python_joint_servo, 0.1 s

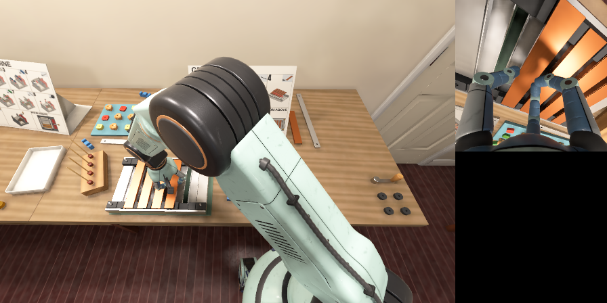R joints -53 44 96 -8 39 -30, 325 422 38, 2 -3 -100, 2 100 -3, 21, tips 0 -29 147, 5 12 139, -5 12 140. Torso joints 321. Base. Head 0 57. Camera 38 210 696, 54 0 -84, 0 -100 0
arm.servo_j([-0.920, 0.764, 1.673, -0.138, 0.680, -0.528])
arm.gripper.move(0.021)
arm.move_thumb(0.000, -0.029, 0.147)
arm.move_index(0.005, 0.012, 0.139)
arm.move_middle(-0.005, 0.012, 0.140)
torso.move(0.321)
base.move(0.000, 0.000, 0.000)
head.move(0.001, 1.002)

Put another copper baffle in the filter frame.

arm.servo_j([-0.919, 0.760, 1.680, -0.137, 0.676, -0.528])
arm.gripper.move(0.007)
arm.move_thumb(0.000, -0.019, 0.144)
arm.move_index(-0.001, 0.005, 0.135)
arm.move_middle(0.001, 0.006, 0.136)
